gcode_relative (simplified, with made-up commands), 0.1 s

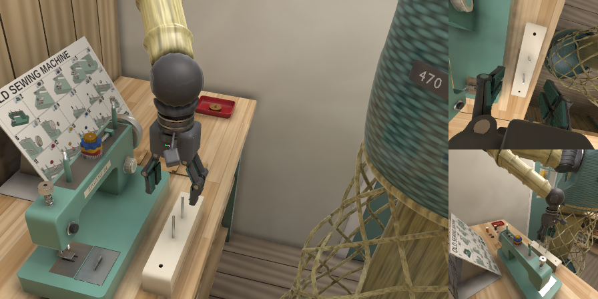R 415 -283 179, 0 0 -100, -73 68 0, 77. Base. Camera 634 264 694, -41 -70 -58, -89 45 9

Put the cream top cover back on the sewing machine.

G91 G1 X-0.9 Y1.4 Z-10.7 A0.0 B0.0 C0.9 S77.5
